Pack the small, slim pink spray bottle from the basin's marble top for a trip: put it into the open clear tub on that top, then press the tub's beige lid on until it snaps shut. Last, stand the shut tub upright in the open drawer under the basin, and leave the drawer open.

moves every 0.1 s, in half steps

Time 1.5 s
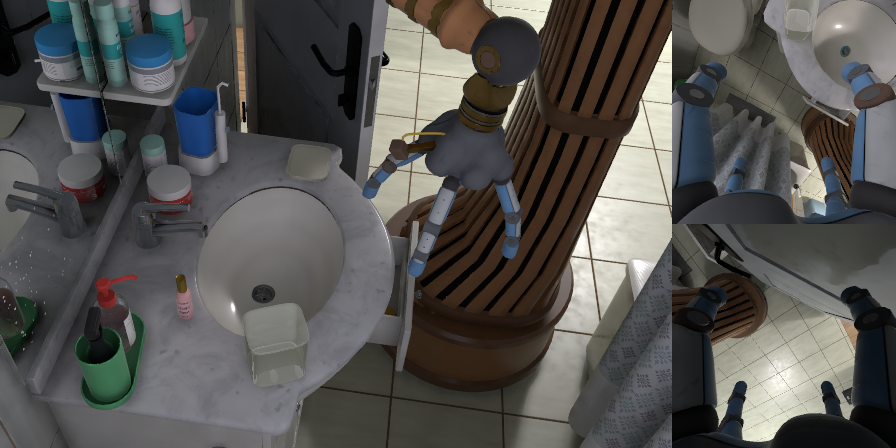C547 R534682686489599487489512599195t500390679i609500679m500609679r391500679e612648763 L550690439487599495408490539195t500610679i610500679m500390679r390500679e495608523

R502500501 L502498501t500499500i499500500m500501500r501500500
L499500502t500494500i494500500m500506500r506500500
L493504506t500488500i488500500m500512500r512500500
L485506509t500489500i488500500m500512500r512500500
L482508512t500491500i489500500m500511500r511500500
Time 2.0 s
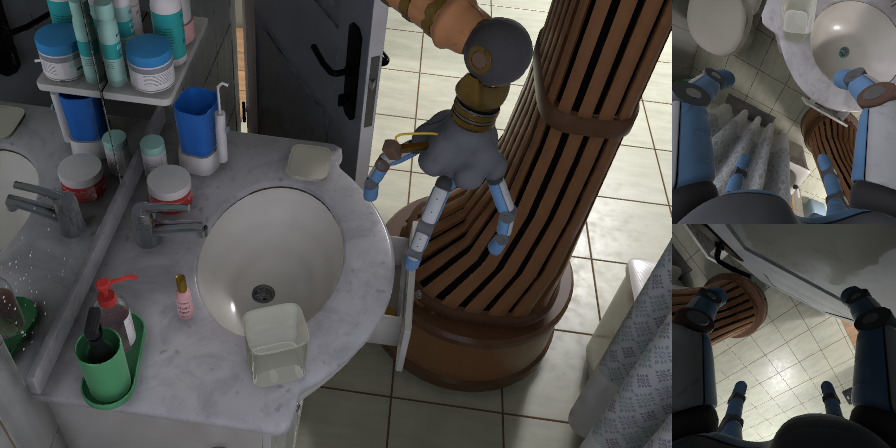C547 R534682686489599487489512599195t500390679i609500679m500609679r391500679e612648763 L547692440487599495408490539175t500597679i597500679m500403679r403500679e495608525

L487506510t500495500i489500500m500511500r511500500
L496502505t500495500i489500500m500511500r511500500
R504498500 Lt500494500i489500500m500511500r511500500
Lt500493500i489500500m500511500r511500500
Lt500492500i489500500m500511500r511500500
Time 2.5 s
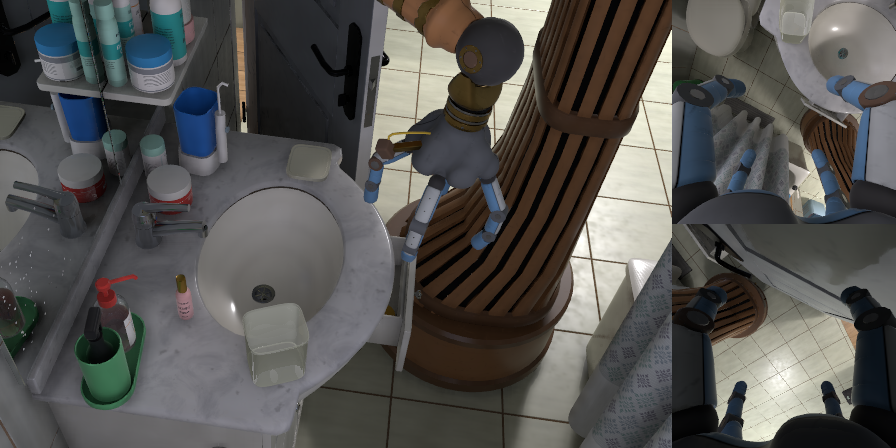C547 R534682686489599487489512599195t500390679i609500679m500609679r391500679e612648763 L546692441487599495408490539148t500587679i580500679m500420679r420500679e494608527

Lt500492500i488500500m500512500r512500500
Lt500491500i488500500m500512500r512500500
L504498500t500491500i488500500m500512500r512500500
Lt500491500i488500500m500512500r512500500
Lt500491500i488500500m500512500r512500500
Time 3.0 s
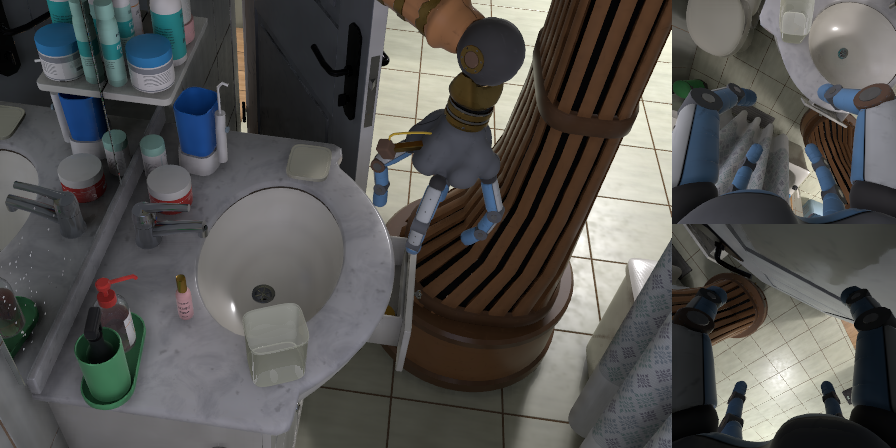C547 R534682686489599487489512599195t500390679i609500679m500609679r391500679e612648763 L546692441487599495408490539116t500573679i562500679m500438679r438500679e494608527

L502498501t500490500i488500500m500512500r512500500
Lt500488500i488500500m500512500r512500500
Lt500488500i487500500m500513500r513500500
Lt500488500i487500500m500513500r513500500
Lt500487500i487500500m500513500r513500500
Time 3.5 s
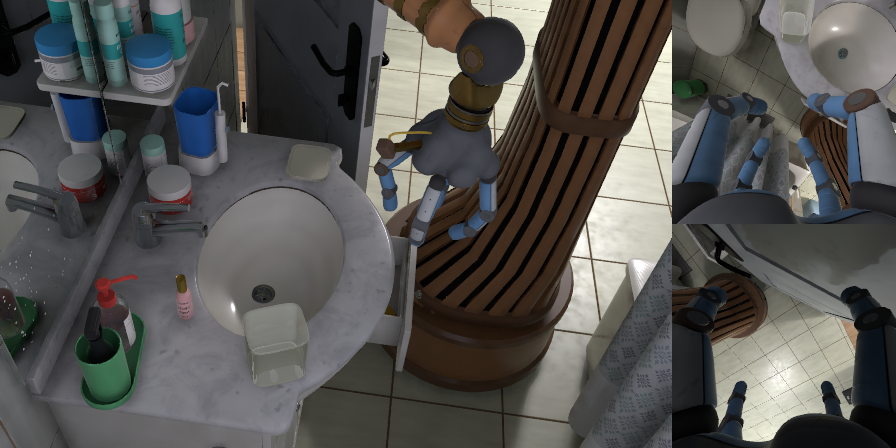C547 R534682686489599487489512599195t500390679i609500679m500609679r391500679e612648763 L546692441487599495408490539079t500555679i544500679m500456679r456500679e494608527

L503500499t500487500i489500500m500511500r507500500
L503502499498500499500t500487500i494500500m500506500r506500500
L503504499t500487500i496500500m500504500r504500500
L503504499498500499500t500497499i494500498m500506498r507500498e501518513
L503504499496500498500t500491496i485500494m500515494r516500494e503526519
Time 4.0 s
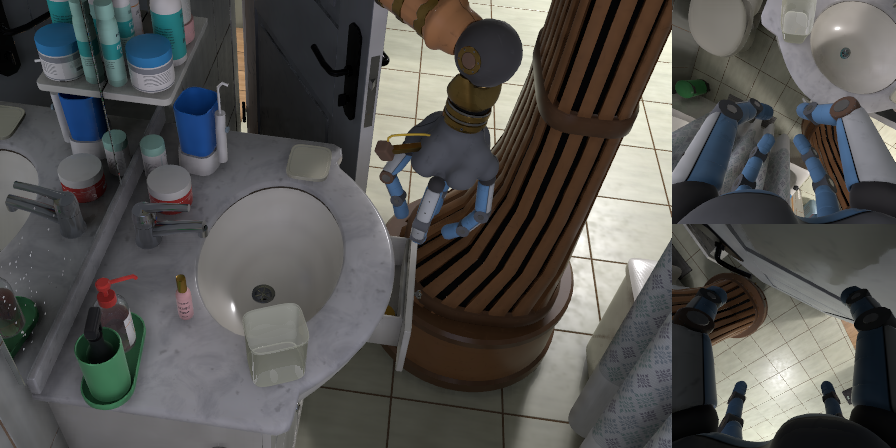C547 R534682686489599487489512599195t500390679i609500679m500609679r391500679e612648763 L546693441488599493408492539052t500539679i533500678m500467678r466500678e494610528

L503504499496500498500t500499500i499500500m500501500r501500500e502524520
L502506496496500498500t500492498i494500497m500506497r507500497e503524519
L502508496495502496500t500489496i489500494m500511494r511500494e504526521
L502508496495502496500t500500501i506500502m500494502r494500502e506530522
L502508496494502498500e505530524
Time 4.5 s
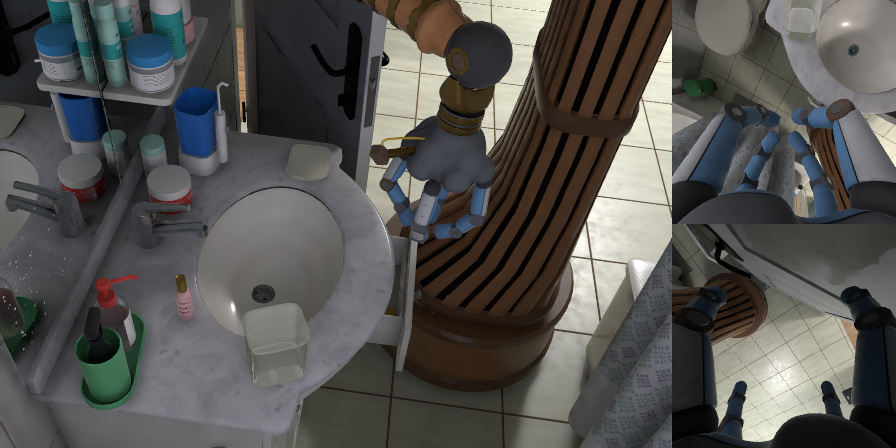C547 R534682686489599487489512599195t500390679i609500679m500609679r391500679e612648763 L546695440491599489408496540037t500530677i526500676m500474676r474500676e496618533

L502508496493502497500e508536527
L500508496493502497500e511540531
L498508495493502497500e513542530
L501510494493502497500e515544531
L499510493493502497500e517546531
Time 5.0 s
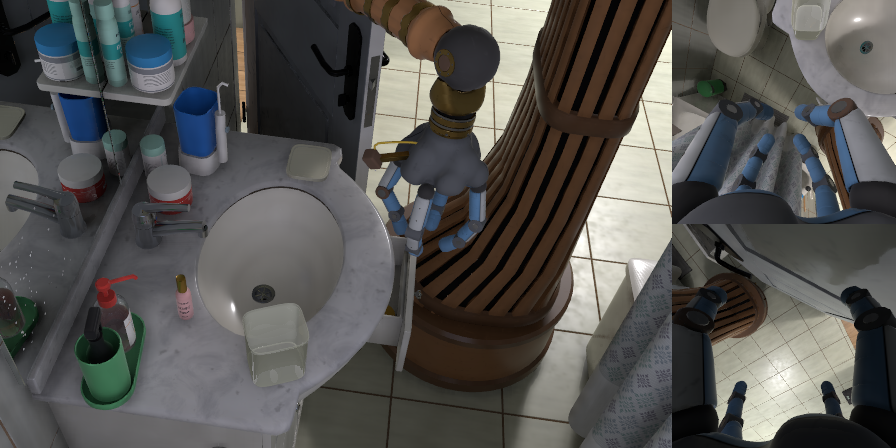C547 R534682686489599487489512599195t500390679i609500679m500609679r391500679e612648763 L545698438495598483409502542049t500535679i534500679m500466679r465500679e499629540

L496508494490504498500e519546532
L494508493490504498500e522550536
L494508493490504498500e525550533
L494508493490506498500e529552534
L494508493490506498500e533554534
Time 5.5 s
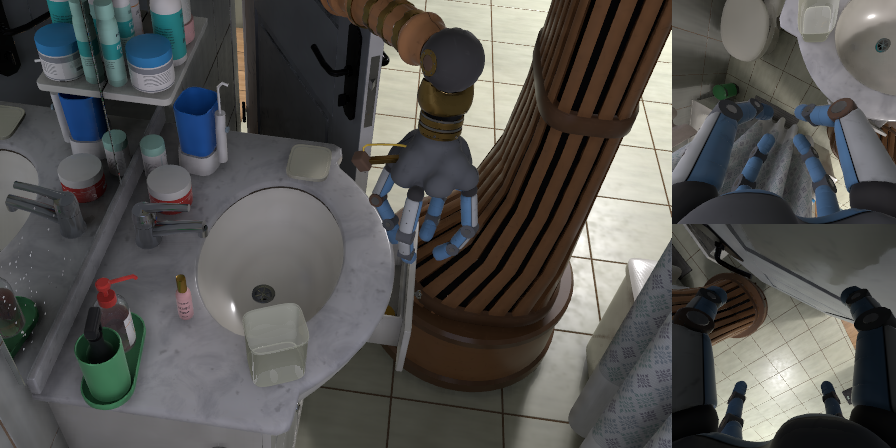C547 R534682686489599487489512599195t500390679i609500679m500609679r391500679e612648763 L543700436496597475411508545049t500535679i534500679m500466679r465500679e506643548

L491508492490506498500e536554533
L489506491487508499500e538554532
L486506492487508499500e541554531
L485504494489508500500e544552528
L483504495489510500500e550552526
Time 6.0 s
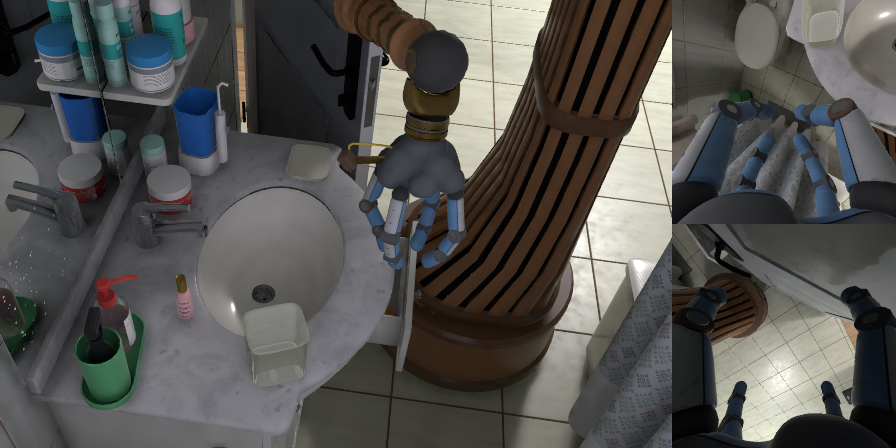C547 R534682686489599487489512599195t500390679i609500679m500609679r391500679e612648763 L539702433496593464415516550049t500535679i534500679m500466679r465500679e517658556

L483504495489512500500e552552525
L480504496489512500500e556552522
L477504497488512502500e559550519
L475502498490512502500e561548516
L474502500490512502500e562546512
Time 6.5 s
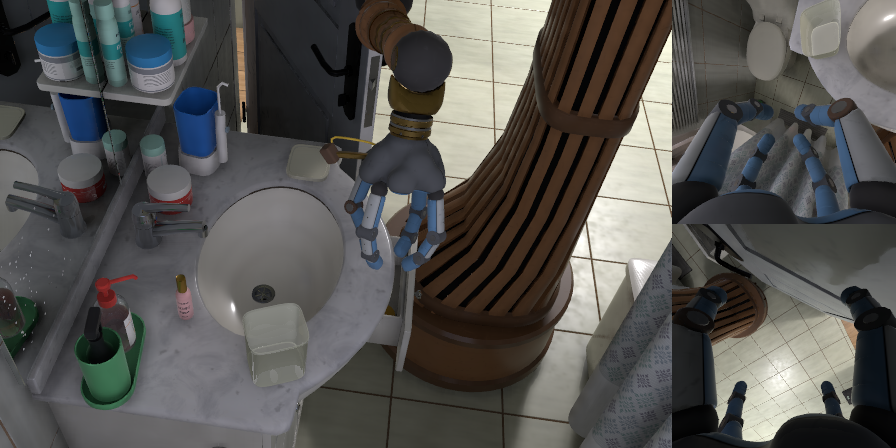C547 R534682686489599487489512599195t500390679i609500679m500609679r391500679e612648763 L531703432492589455421522558049t500535679i534500679m500466679r465500679e533672561

L473504501490514502500e566546509
L472502503491516500500e567544505
L472502505493516501500e568540499
L471502507494516504500e569536497
L470502509494516504500e569534493
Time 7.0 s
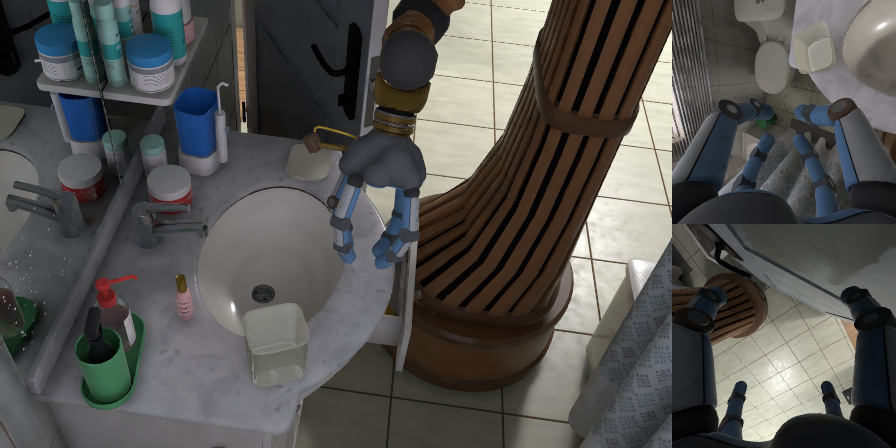C547 R534682686489599487489512599195t500390679i609500679m500609679r391500679e612648763 L522703434484585450430526566049t500535679i534500679m500466679r465500679e551683562

L469504511495516502500e570532489
L470504513495518502500e570528485
L469504515495518502500e569526482
L471504516497516501500e567522477
L472506518499518502500e564518473
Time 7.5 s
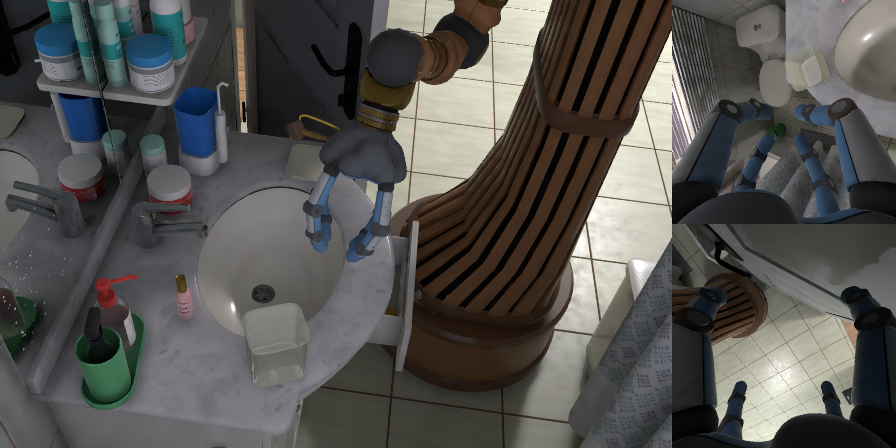C547 R534682686490599487489512599195t500390679i609500679m500609679r391500679e612648763 L514704438477583449440529574049t500535679i534500679m500466679r465500679e571691558

L473506521499518502500e564516473
L476506520497516501500e563514471
L475506522499516502500e560510467
L477508523500518500500e555508463
L481508524500518500500e554504462
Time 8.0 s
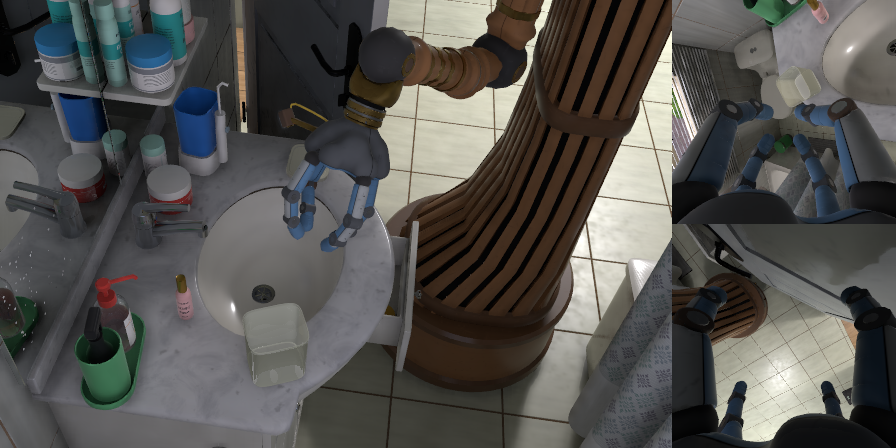C547 R534682686489599487489512599195t500390679i609500679m500609679r391500679e612648763 L505706445469582452454531583049t500535679i534500679m500466679r465500679e589695548

L483508525502516501500e551502463
L479508528503518499500e552500455
L487512525503516499500e547498457
L484508526503516499500e542496459
L492508523501514498500e539494460
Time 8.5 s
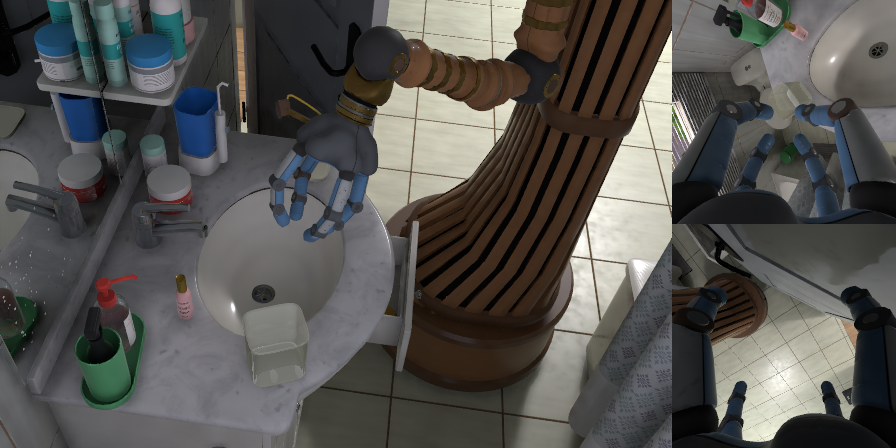C547 R534682686489599487489512599195t500390679i609500679m500609679r391500679e612648763 L500709452464583457465531589049t500535679i534500679m500466679r465500679e602694537

L491508525501514498500e535492461
L495508522503512497500e531490459
L495508522503512497500e526488459
L496508518503510497500e526488461
L496508518503510497500e523488462
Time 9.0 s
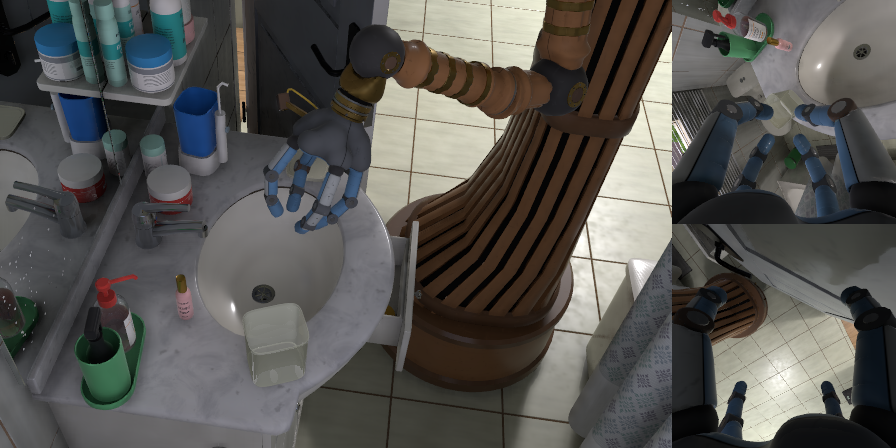C547 R534682686489599487489512599195t500390679i609500679m500609679r391500679e612648763 L497711459462585463478530593049t500535679i534500679m500466679r465500679e611691526

L499506517503510497500e522488464
L500506515502510496500e520488465
L500506515501508498500e516488468
L500504515503508499500e515488470
L502504512503508497500e511488470
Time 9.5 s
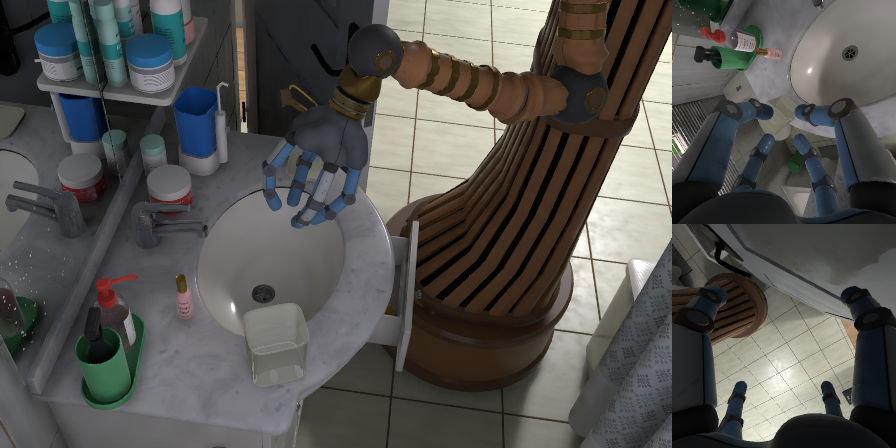C547 R534682686489599487489512599195t500390679i609500679m500609679r391500679e612648763 L497713463462587468486529595049t500535679i534500679m500466679r465500679e617688516

L502504512502506496500e509490474
L502504510501504498500e508490477
L503502508503504499500e507490479
L503502508503504499500e505492483
L503502508501504498500e502494486
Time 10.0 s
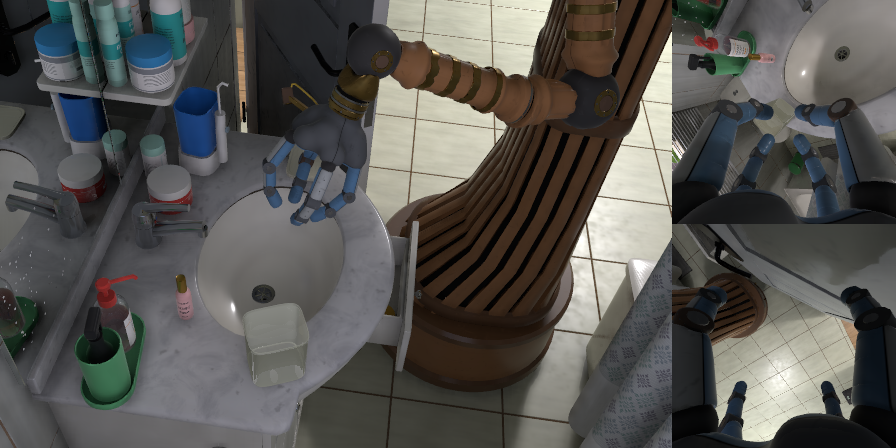C547 R534682686489599487489512599195t500390679i609500679m500609679r391500679e612648763 L497715466463588470491528595049t500535679i534500679m500466679r465500679e619685510

L502500505501504498500e501494487
L503500503e500494489
hold
hold
hold
L488506497497504501500
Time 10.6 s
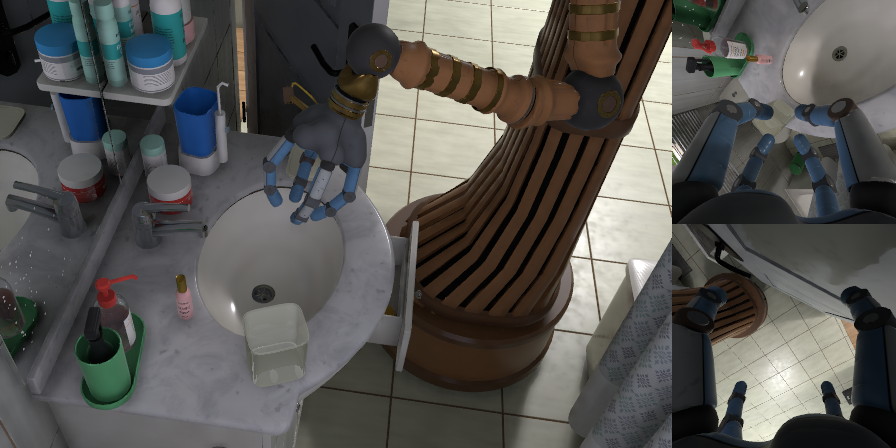C547 R534682686489599487489512599195t500390679i609500679m500609679r391500679e612648763 L497715467463588471492528596049t500535679i534500679m500466679r465500679e620684508

L469516495494506504500
L447528492490510509500
L429534489484512513500e477502497
L419538486483514514500e474502495
L417540486482514516500e469502497
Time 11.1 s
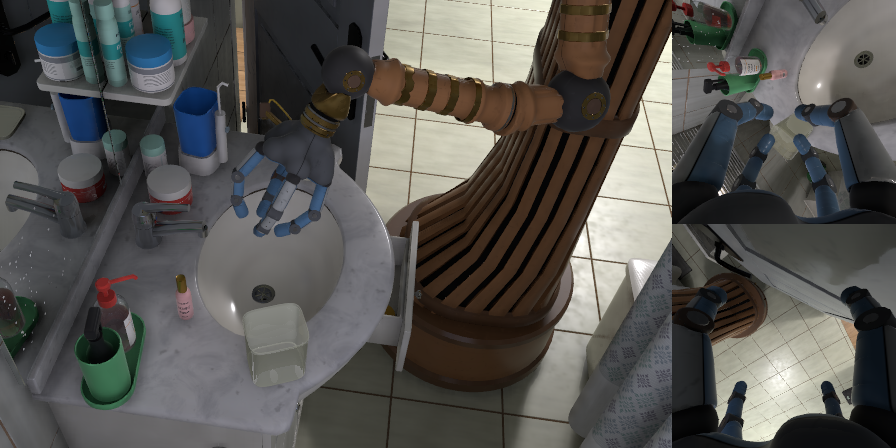C547 R534682686489599487489512599195t500390679i609500679m500609679r391500679e612648763 L480723464454582466499538593049t500535679i534500679m500466679r465500679e613685507

L418542484480516515500e469502497
L421542481480514515500e465502496
L430542476488510512500e458498491
L442540473e455494483
L460532476e462492481
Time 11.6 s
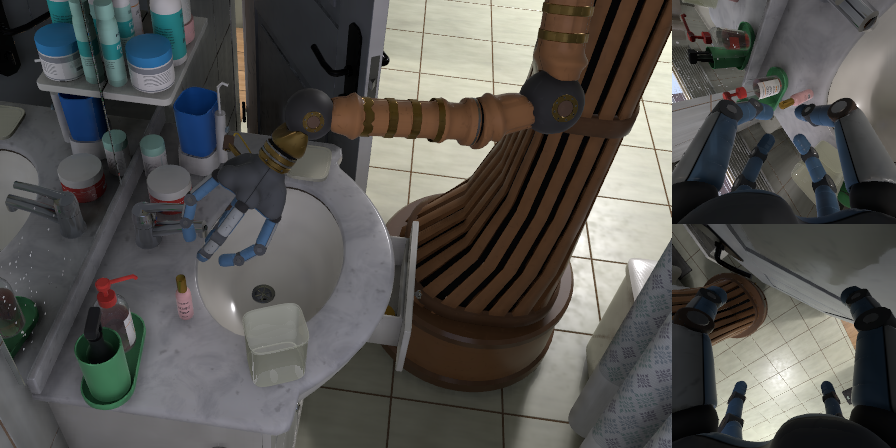C547 R534682686489599487489512599195t500390679i609500679m500609679r391500679e612648763 L459735458443573462504548587049t500535679i534500679m500466679r465500679e601684504

L475522483e475494487
L489508491e487496494
Le496498498
hold
hold
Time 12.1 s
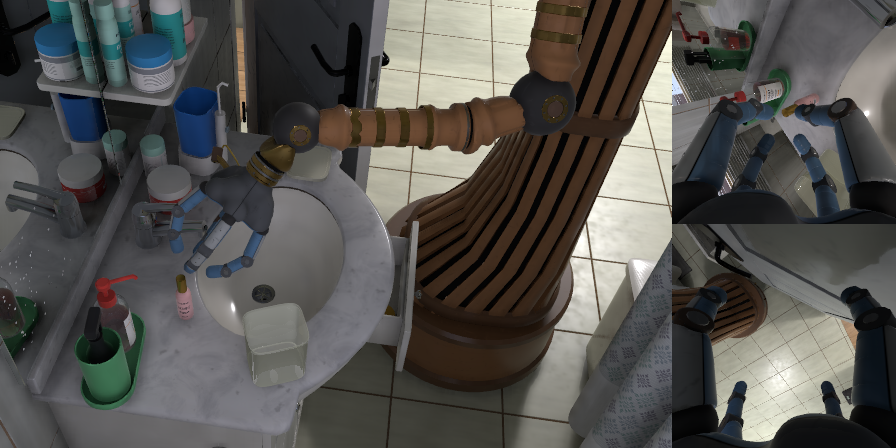C547 R534682686489599487489512599195t500390679i609500679m500609679r391500679e612648763 L455738456442572462504549587049t500535679i534500679m500466679r465500679e598683502

L495510496t500497500i497500500m500503500r503500500
L491520492t500498499i497500499m500503499r503500499
L488524488t500490496i486500494m500514494r514500494
L486526487t500497500i497500500m500503500r503500500
L486526487t500494498i491500496m500509496r509500496
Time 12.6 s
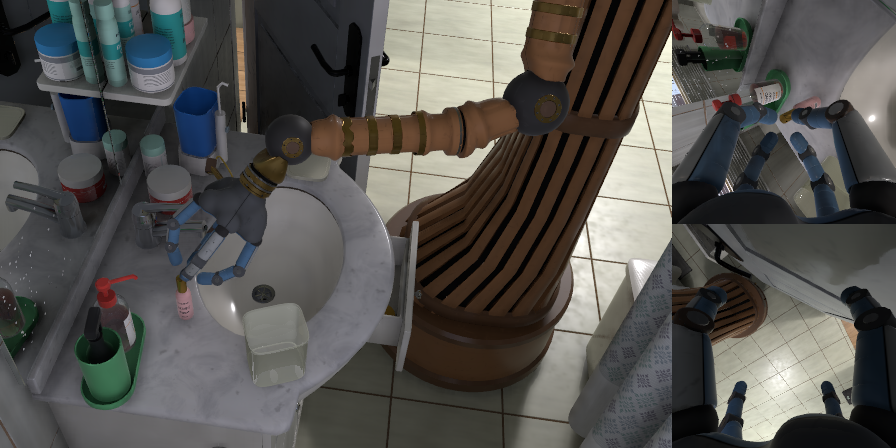C547 R534682686489599487489512599195t500390679i609500679m500609679r391500679e612648763 L452744453442572462504549587033t500528676i525500676m500475676r474500676e594682500

L487526490t500503502i505500503m500495503r495500503
L489524491t500498499i496500499m500504499r504500499
L490518493t500491496i488500494m500512494r513500494
L497508497t500499500i499500500m500501500r501500500
Lt500505503i508500504m500492504r493500504
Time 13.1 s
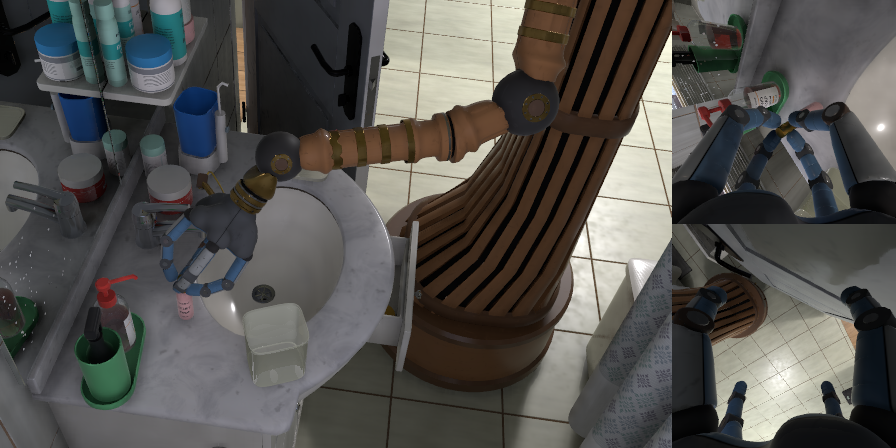C547 R534682686489599487489512599195t500390679i609500679m500609679r391500679e612648763 L448750451442572462504549587021t500522675i519500674m500481673r481500674e590681498

Li512500506m500488506r488500506
L502498501i507500503m500493503r493500503
Li502500501m500498501r498500501
Lt500495500i495500500m500505500r505500500
hold
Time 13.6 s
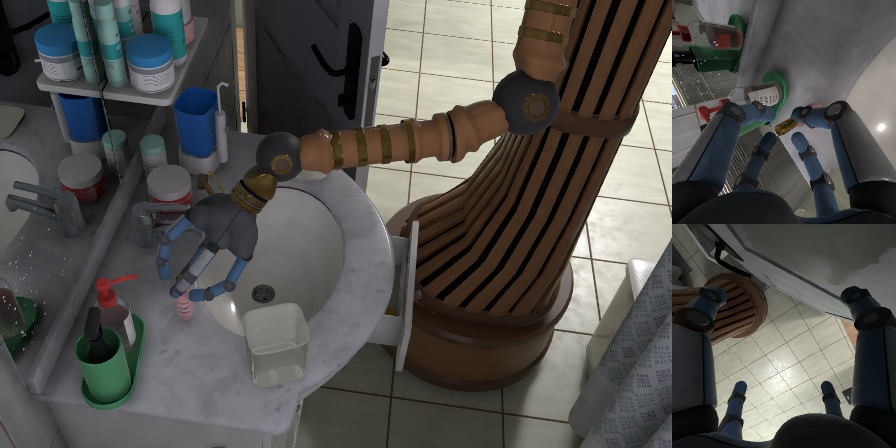C547 R534682686489599487489512599195t500390679i609500679m500609679r391500679e612648763 L448750451442572462504549587040t500530679i530500679m500470679r470500679e590681498

Lt500495500i494500500m500506500r506500500
Lt500495500i494500500m500506500r506500500
Lt500495500i494500500m500506500r506500500
Lt500495500i494500500m500506500r506500500
Lt500495500i494500499m500506499r506500499
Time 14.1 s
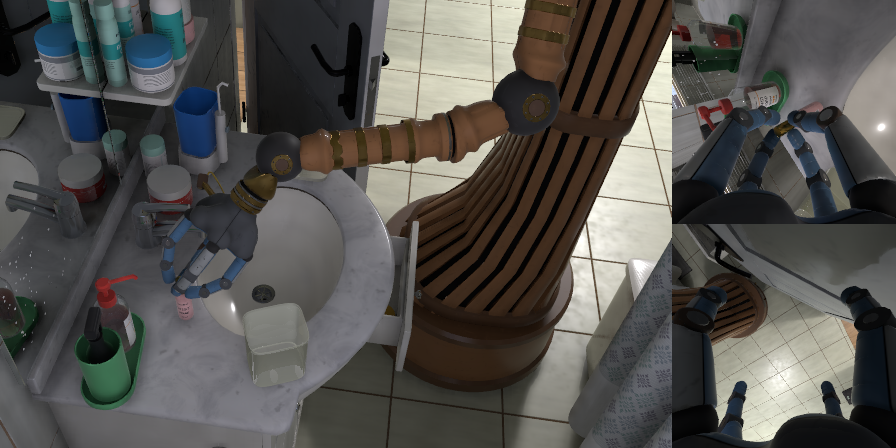C547 R534682686489599487489512599195t500390679i609500679m500609679r391500679e612648763 L448750451442572462504549587022t500521679i521500680m500479679r479500680e590681498

Lt500495500i494500499m500506499r507500499
Lt500498499i497500498m500503498r503500498
Lt500496497i493500496m500507496r507500496
Lt500494496i489500494m500511494r511500494
Li491499495m500509495
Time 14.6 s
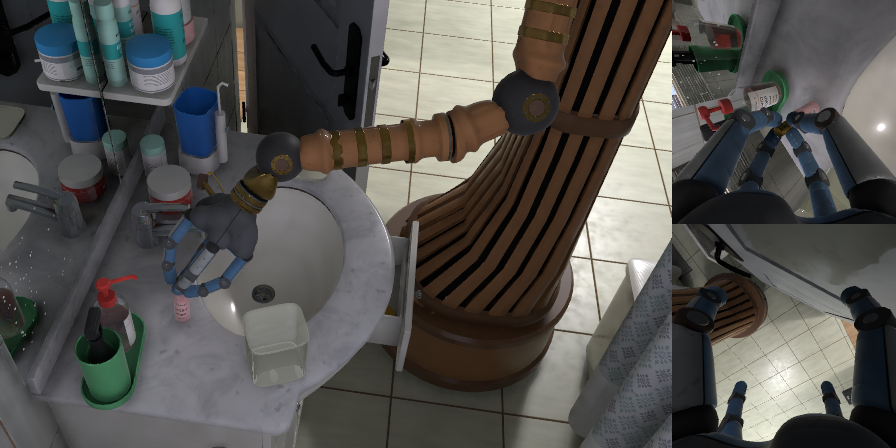C547 R534682686489599487489512599195t500390679i609500679m500609679r391500679e612648763 L448750451442572462504549587016t500518679i517501678m500483679r482500679e590681498

Li492499496
Lm501507497r509501495
Lt500494496r509501495
Li494499497m500505498
hold
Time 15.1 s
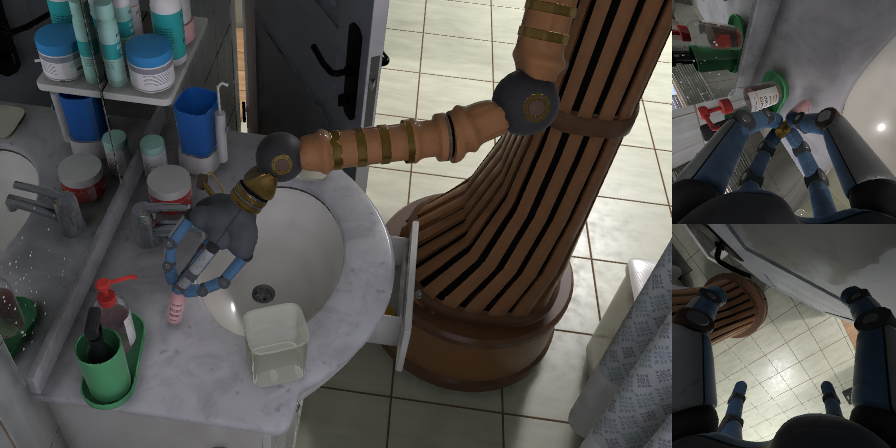C547 R534682686489599487489512599195t500390679i609500679m500609679r391500679e612648763 L448750451442572462504549587014t500518678i516500678m500484678r483499679e590681498

hold
L504494502
L506480502
L509466504i494500497r509503495
L514452504
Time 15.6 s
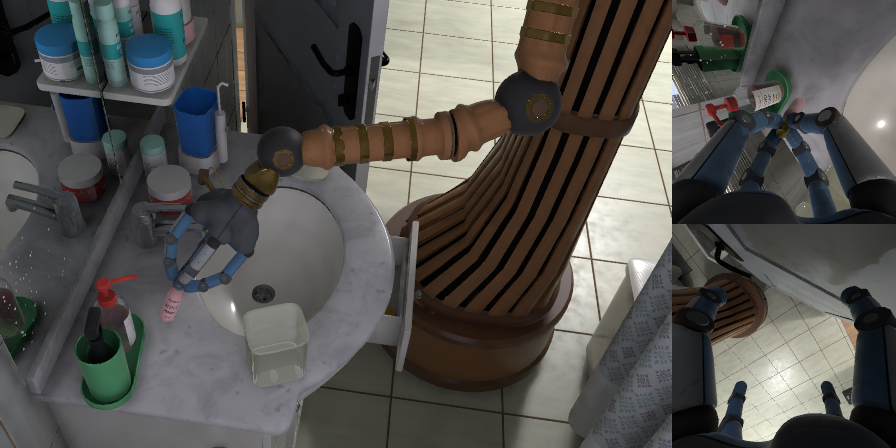C547 R534682686489599487489512599195t500390679i609500679m500609679r391500679e612648763 L449746451442572462504549587013t500517678i515499678m500485678r484500678e592681498

L517442501502502496500
L524436489506504485500
L530434476511508474500i493502497m501504498r506501497
L531432468515510471500
L532430466515510470500
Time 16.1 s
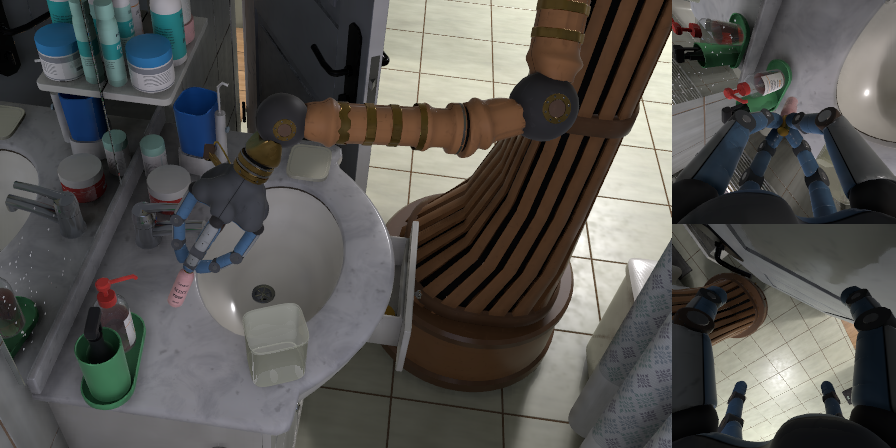C547 R534682686489599487489512599195t500390679i609500679m500609679r391500679e612648763 L456729447452583470515542590012t500517677i516500678m500485678r485501678e593673485

L536434468516512468500
L541440466516512468500
L546452463515510470500
L554464462517510470500
L560476458518510469500t500494498i493503496m501504498r506500497
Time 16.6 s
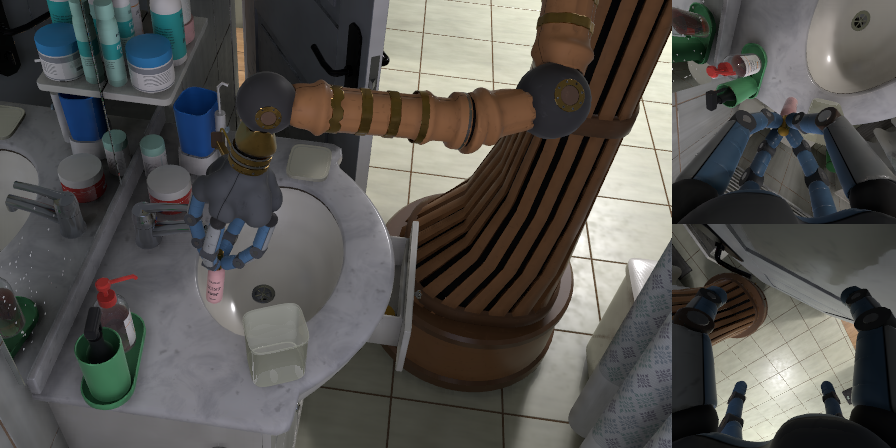C547 R534682686489599487489512599195t500390679i609500679m500609679r391500679e612648763 L467717439473595484532524592012t500517677i516500678m500485678r485501678e588656467

L563486455516510468500
L562492457515510470500
L558494462514510473500
L543496471509508480500
L530496482506504487500
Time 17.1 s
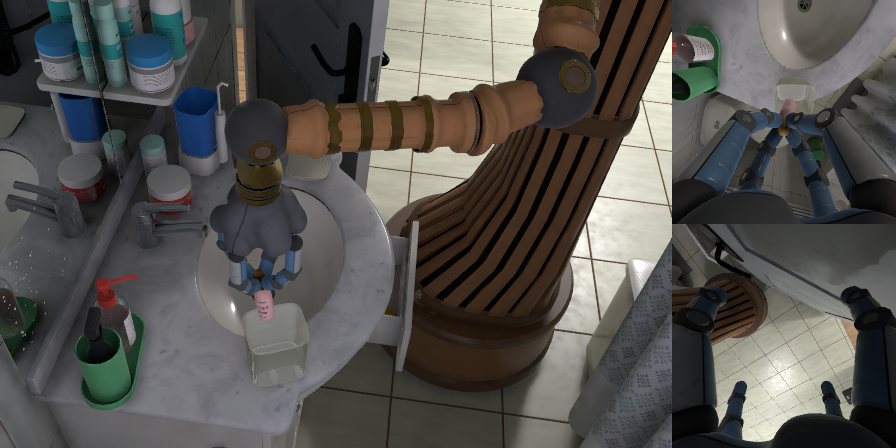C547 R534682686489599487489512599195t500390679i609500679m500609679r391500679e612648763 L485715427500600500545500589012t500517678i516500678m500485678r485500678e584644459

L517496492503502493500t500495497m501502499r504501498
Lt500496498i494503497m501500500r503501499
hold
hold
Li495502497
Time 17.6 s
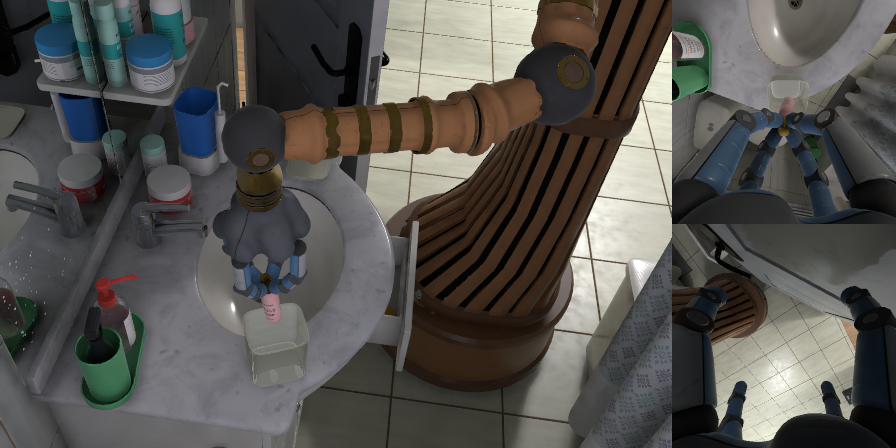C547 R534682686489599487489512599195t500390679i609500679m500609679r391500679e612648763 L487715426503600501546497589013t500517678i516500678m500485678r485500678e583643459

hold
L503496503
hold
hold
hold
L506516502502500494500
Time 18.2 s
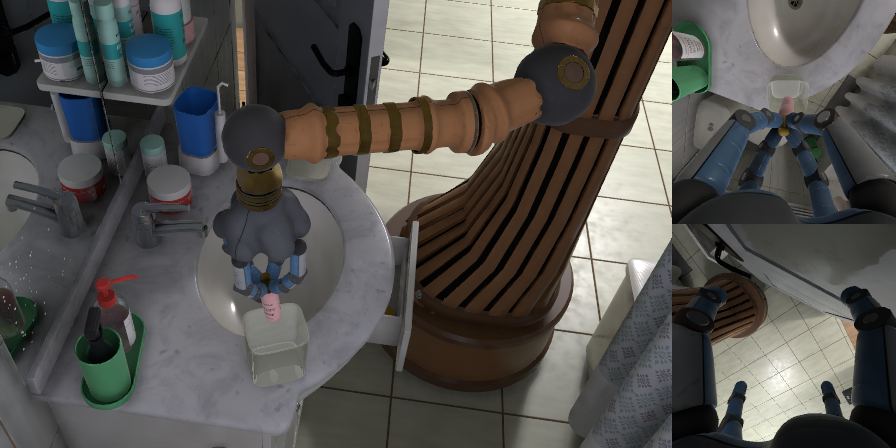C547 R534682686489599487489512599195t500390679i609500679m500609679r391500679e612648763 L487715426503600501546498589013t500517678i516500678m500485678r485500678e584643459

L506536502503500488500
L504558502505500483500
L504572500506500481500t500495497i493502497m500502499r504502498
L506576502505500485500i494502497m500501500
L507570503502500490500i493502496m500502499r504502497
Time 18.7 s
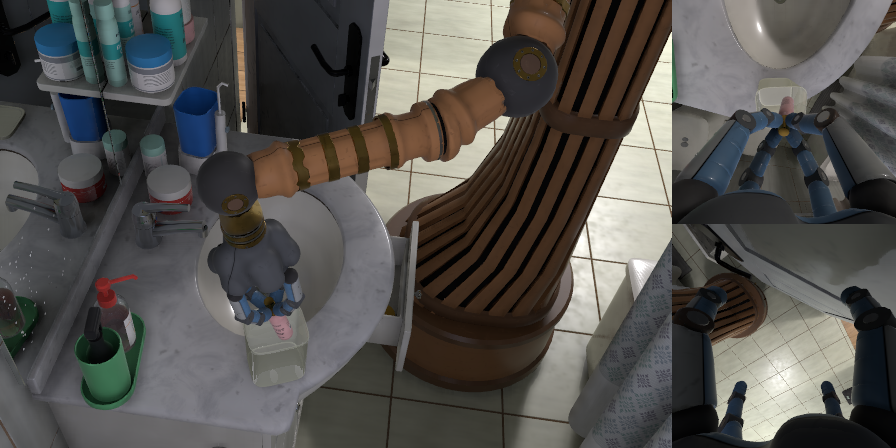C547 R534682686489599487489512599195t500390679i609500679m500609679r391500679e612648763 L488732426518598507544486588012t500517678i516500678m500484678r485500678e570642462

L509560504501500494500t500494497i492503496m500503499r505501497
L509550504500500496500m501504498r506501497
L507538503
L506530502
L504524502
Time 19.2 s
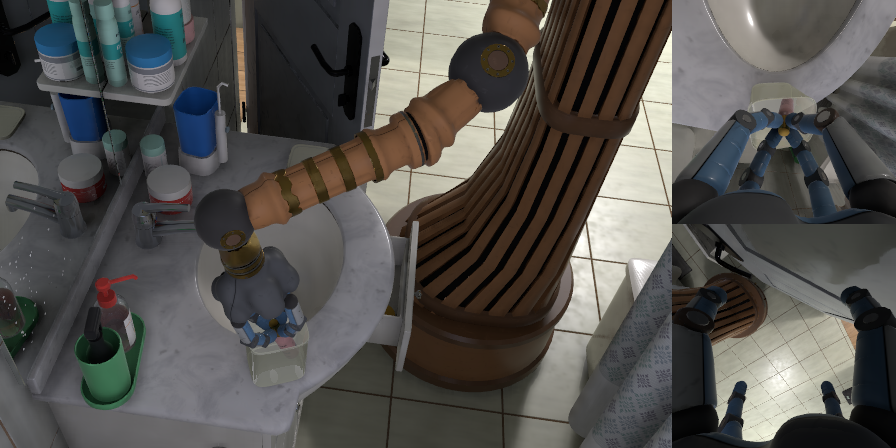C547 R534682686489599487489512599195t500390679i609500679m500609679r391500679e612648763 L490746427523597508543483588012t500517678i516500678m500485678r485500678e562645467

L504520502i493503496m500501499r504502498
L506510502i492503496m500502499
Lt500496498i495502497m500499500r503502498
L504502502i494502497m500501500
Lt500495497i493502497r505501498
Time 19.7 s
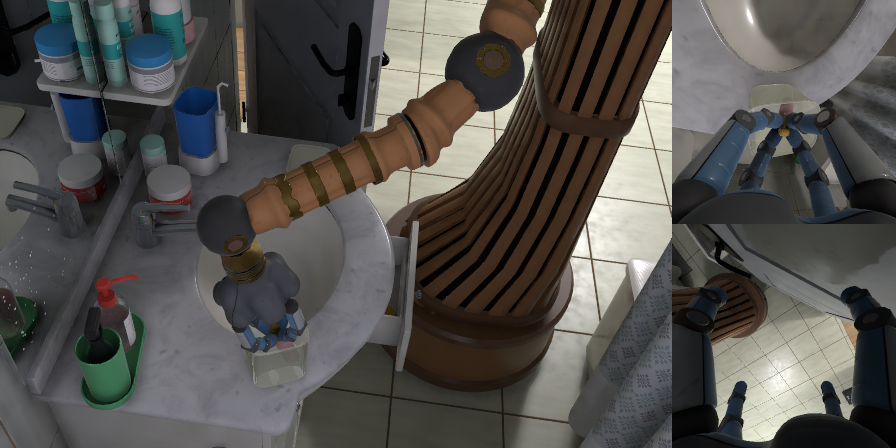C547 R534682686489599487489512599195t500390679i609500679m500609679r391500679e612648763 L490749427522597507544483588012t500517678i516500678m500485678r485501678e561645467

Li495502497m500502499r504501498
L504498502t500498499i498501499m500500499r501500499
L504496502t500501500i501500500m500499500r499500500
L501494503498500504500t500502500i501500500m500498500r498500500
L497492501496500509500t500502500i502500500m500497500r498500500
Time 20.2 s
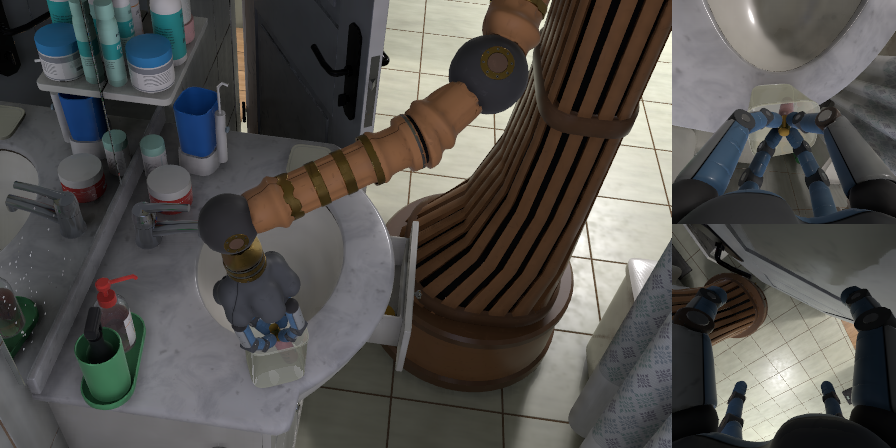C547 R534682686490599487489512599195t500390679i609500679m500609679r391500679e612648763 L490749426520598506544485589015t500519678i517500678m500484678r483500678e563646467

L496490500495500517500t500502500i503500500m500497500r498500500
L494486499493500521500r498500500
L494480499493500521500
L493472501495500517500t500502500i503500500m500496500r496500500
L496464500497500512500t500508501i509500501m500490501r490500501e533510499
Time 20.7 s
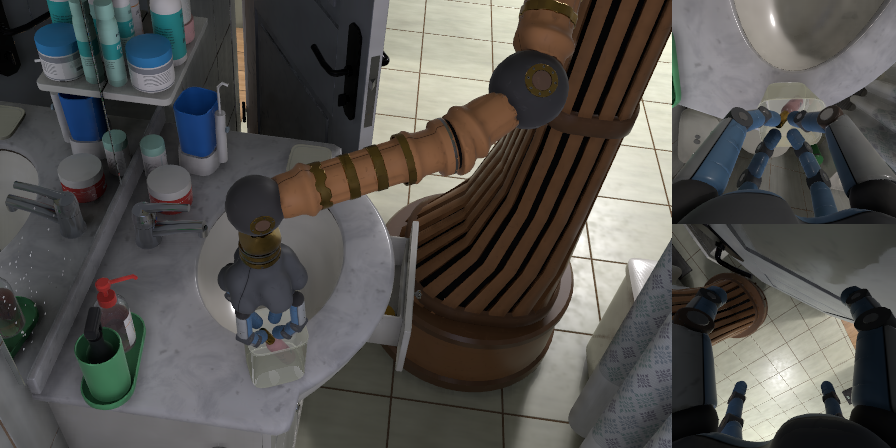C547 R534682686489599487489512599195t500390679i609500679m500609679r391500679e612648763 L487743426503600501546498589022t500521678i521500678m500480678r480500678e577650465

L497454501498500510500t500514501i514500501m500485501r485500501
L504442502t500517501i518500501m500482501r482500501
L507434503t500518500i519500500m500481501r481500500
L507444503t500518500i519500500m500481501r481500500
L506462502t500518500i519500500m500481500r481500500
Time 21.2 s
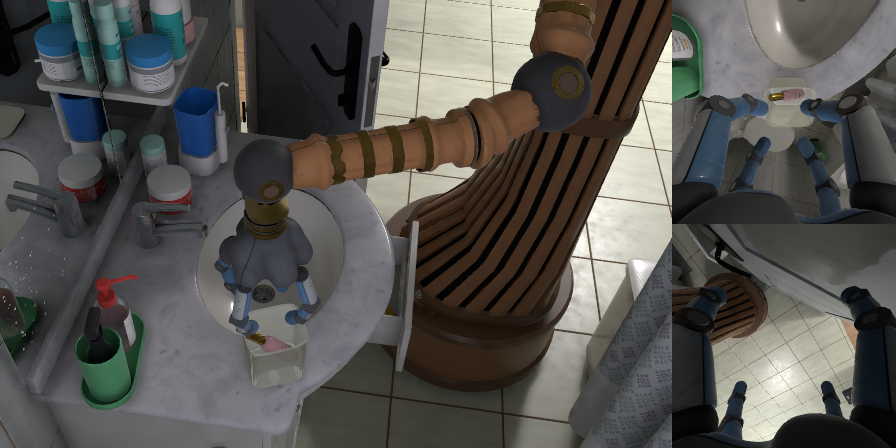C547 R534682686489599487489512599195t500390679i609500679m500609679r391500679e612648763 L487729426500600499546501589075t500548679i546500679m500453679r453500679e585649462

L504482502t500518500i519500500m500481500r481500500
Lt500517500i519500500m500481500r481500500
Lt500516500i518500500m500482500r482500500
Lr488500500
hold
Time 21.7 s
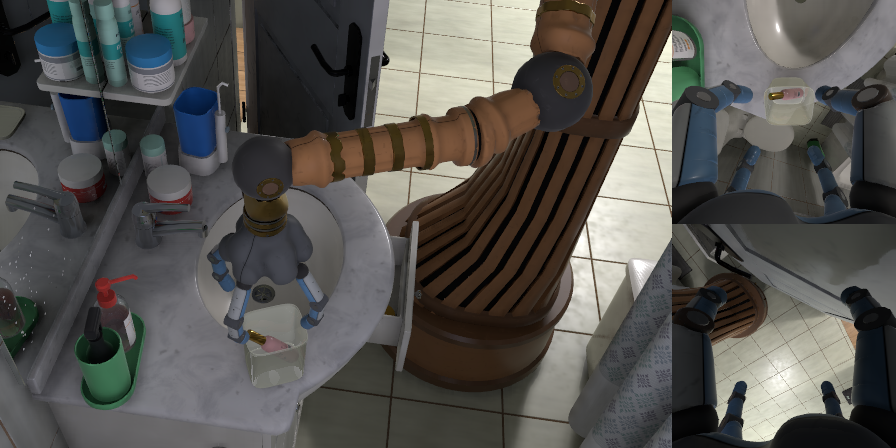C547 R534682686490599487489512599195t500390679i609500679m500609679r391500679e612648763 L487728426500600500546500589122t500571679i570500679m500429679r429500679e585648462

hold
L505498519500498500500
L508500543500496500500
L509502569500496500500
L511504590500494500500
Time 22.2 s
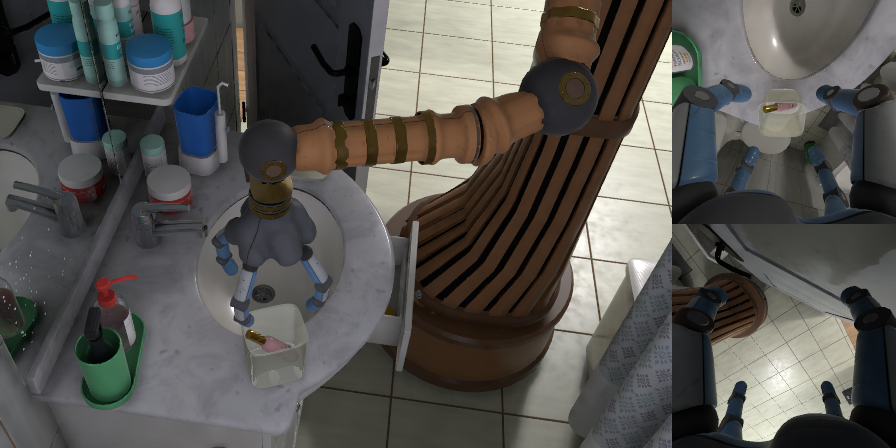C547 R534682686490599487489512599195t500390679i609500679m500609679r391500679e612648763 L488728437500600500543500590126t500573679i573500679m500427679r428500679e588652464

L513506600500494500500
L514506604500494500500
L513506606501492498500
L514506604501492498500
L512506603503494499500
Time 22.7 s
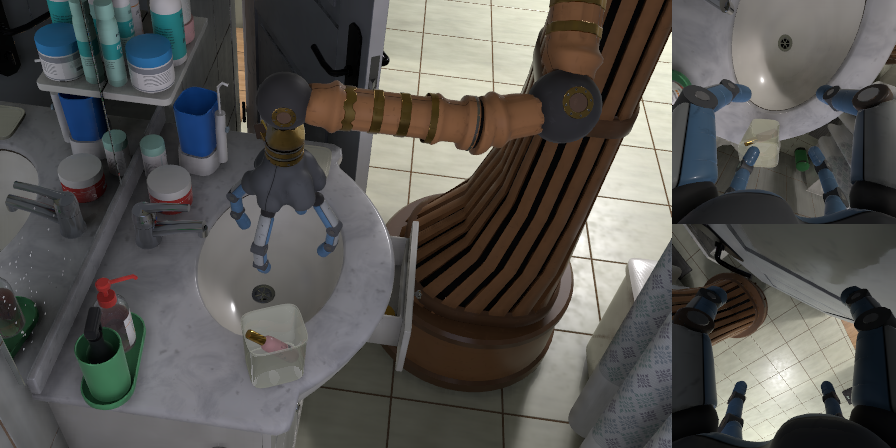C547 R534682686490599487489512599195t500390679i609500679m500609679r391500679e612648763 L492730466500600499536501593126t500573679i573500679m500427679r427500679e595663473

L512508603503494499500
L513508606501494498500
L514508604500492500500
L514510602500492500500
L512514603501494498500
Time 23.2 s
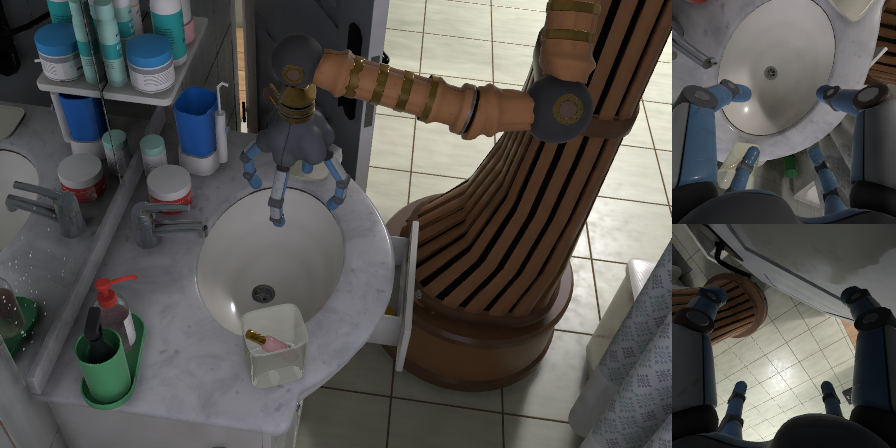C547 R534682686490599487489512599195t500390679i609500679m500609679r391500679e612648763 L495733495500600499530501595126t500573679i573500679m500427679r427500679e598673485

L513522601501494498500
L513526600503492499500
L512532597503492499500
L512536597500494500500e499526548
L513540595500494500500e498522545
